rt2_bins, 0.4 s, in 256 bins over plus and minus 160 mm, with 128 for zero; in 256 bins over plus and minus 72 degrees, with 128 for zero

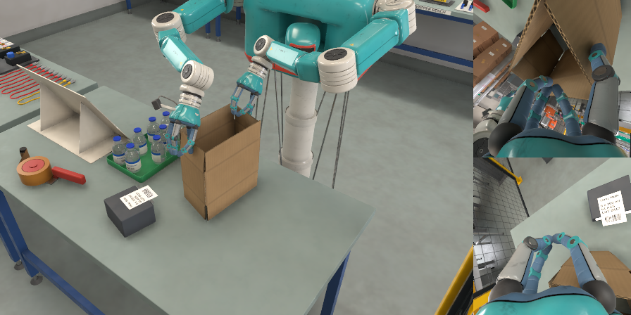R 637 -88 293, 63 10 -77, -76 -13 -64, 84, tips 0 -7 124, 9 0 124, 0 91 112, -9 0 124. L 368 -66 290, 63 -12 -77, -76 14 -64, 71, tips 0 76 122, 8 0 124, 0 -8 124, -8 0 124. Base. Camera 1311 533 969, -67 -42 -61, -54 84 1

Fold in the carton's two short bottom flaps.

0 108 132 120 128 128 128 77 128 128 128 128 128 128 128 131 126 128 128 128 148 124 120 128 128 128 125 128 128 129 128 128 128 128 128 128 128 128 128 128 128 128
